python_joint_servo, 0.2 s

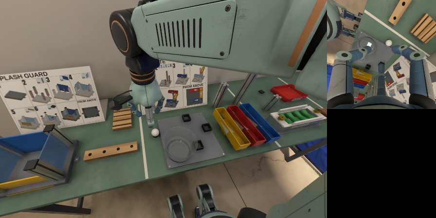R joints -33 -6 99 -6 77 32, 328 189 247, 0 0 -100, 100 3 0, 55, tips 0 -35 147, 31 18 147, -30 17 146. Torso joints 145. Base. Head -12 48. Camera 60 194 574, 66 -14 -74, -21 -98 0
arm.servo_j([-0.572, -0.098, 1.729, -0.110, 1.345, 0.562])
arm.gripper.move(0.055)
arm.move_thumb(0.000, -0.035, 0.147)
arm.move_index(0.031, 0.018, 0.147)
arm.move_middle(-0.030, 0.017, 0.146)
torso.move(0.145)
base.move(0.000, 0.000, 0.000)
head.move(-0.208, 0.838)

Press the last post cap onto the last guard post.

arm.servo_j([-0.574, -0.097, 1.728, -0.111, 1.345, 0.565])
arm.move_index(0.032, 0.018, 0.147)
arm.move_middle(-0.031, 0.017, 0.146)
base.move(0.005, -0.036, -0.001)
head.move(-0.205, 0.838)
